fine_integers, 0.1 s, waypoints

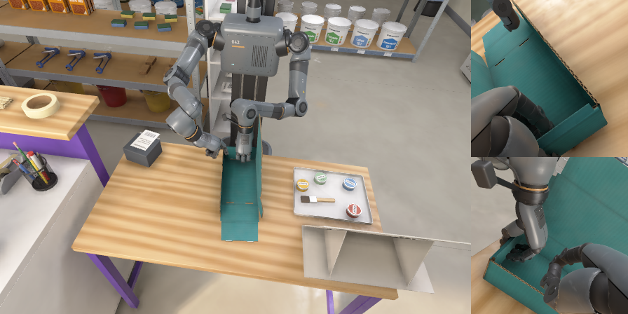R 638 -94 937, -10 -5 -99, -11 99 -4, 0, tips 35 77 95, 30 110 121, 6 40 65, -13 38 59. L 525 15 832, -32 -4 -95, -94 -14 32, 7, tips 15 -34 123, 24 -57 124, 6 -58 124, -14 -59 120. Base. Camera 1391 75 1752, -68 -6 -73, -13 99 3
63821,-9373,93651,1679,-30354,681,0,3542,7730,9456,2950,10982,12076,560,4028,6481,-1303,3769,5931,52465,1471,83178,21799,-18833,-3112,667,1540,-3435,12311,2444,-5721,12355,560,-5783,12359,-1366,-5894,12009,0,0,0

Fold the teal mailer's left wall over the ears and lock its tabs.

64078,-9338,93659,1672,-30459,768,0,3531,7720,9481,2934,10983,12090,560,3996,6483,-1280,3773,5920,52422,1533,82918,21764,-18766,-3062,0,1620,-4218,12110,2439,-5433,12296,560,-5537,12296,-1455,-5816,12002,2,1,3
